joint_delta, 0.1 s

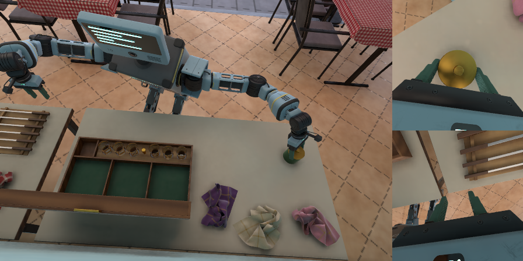R joints 152 62 -86 94 -75 115 -161, 492 -392 203, 0 0 -100, 29 -96 0, 50. L joints 127 110 -77 66 77 -78 18, 242 884 71, 20 38 -91, 88 -47 0, 83. Torso joints 256. Base. Camera 855 486 1022, -49 -12 -86, -34 94 6

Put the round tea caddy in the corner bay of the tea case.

L498498511499497492498494 B500500500
